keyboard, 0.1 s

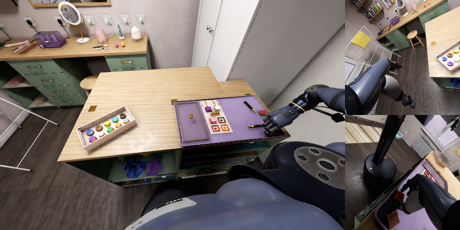R 485 507 301, -1 100 0, -91 0 -41, 16, tips 15 25 124, 15 70 126, 6 43 74, -10 40 66, -21 39 59. L -514 223 73, 0 100 0, 60 0 -80, 96, tips 15 12 123, 21 -106 124, 4 -106 125, -13 -107 122, -28 -104 102. Camera 533, 0 78 62, 100 0 0

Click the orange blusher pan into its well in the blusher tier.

R> f1 x6 thumb 0 1 0 index 0 -2 0
